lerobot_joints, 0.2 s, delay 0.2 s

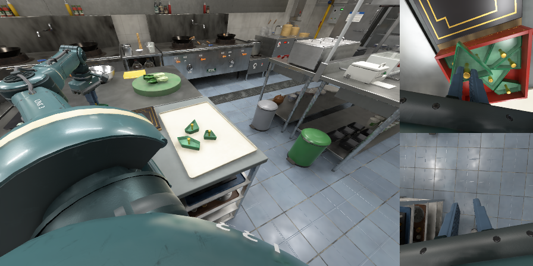R joints 109 55 -100 119 -100 79 -115, 477 -212 1018, 42 0 -91, 0 -100 0, 25. L joints 85 105 -81 40 81 -90 -112, 78 837 965, -9 11 -99, -73 -68 -1, 12. Torso joints 370. Base. Head 50 42. Camera 83 64 1305, 48 57 -67, 77 -64 0
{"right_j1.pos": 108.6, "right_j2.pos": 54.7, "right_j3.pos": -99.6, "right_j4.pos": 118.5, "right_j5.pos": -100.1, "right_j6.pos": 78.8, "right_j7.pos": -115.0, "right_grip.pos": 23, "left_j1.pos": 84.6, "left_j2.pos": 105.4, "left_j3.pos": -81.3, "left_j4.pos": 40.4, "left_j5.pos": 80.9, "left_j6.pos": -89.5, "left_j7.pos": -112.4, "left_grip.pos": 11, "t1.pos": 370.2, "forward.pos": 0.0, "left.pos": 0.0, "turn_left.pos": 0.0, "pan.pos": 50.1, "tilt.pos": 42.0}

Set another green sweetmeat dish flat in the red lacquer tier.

{"right_j1.pos": 108.7, "right_j2.pos": 54.8, "right_j3.pos": -99.6, "right_j4.pos": 118.8, "right_j5.pos": -100.1, "right_j6.pos": 79.0, "right_j7.pos": -114.7, "right_grip.pos": 23, "left_j1.pos": 84.6, "left_j2.pos": 105.2, "left_j3.pos": -81.2, "left_j4.pos": 39.9, "left_j5.pos": 80.9, "left_j6.pos": -89.5, "left_j7.pos": -112.6, "left_grip.pos": 0, "t1.pos": 370.2, "forward.pos": -30.5, "left.pos": 7.5, "turn_left.pos": 0.0, "pan.pos": 50.1, "tilt.pos": 42.0}
